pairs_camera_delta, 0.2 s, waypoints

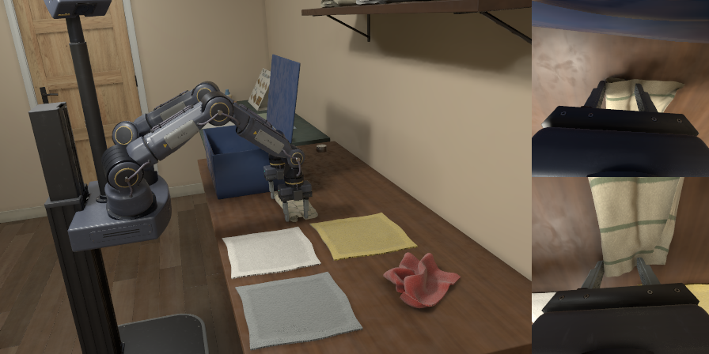R 108 139 1671, 8 94 34, 97 -14 17, 59. L 58 69 1878, 8 94 33, 98 -14 17, 52. Base. Camera 711, -8 -94 -33

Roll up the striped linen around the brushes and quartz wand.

R: position x=+0 y=+0 z=+0 grip=-7 | L: position x=+0 y=+0 z=+0
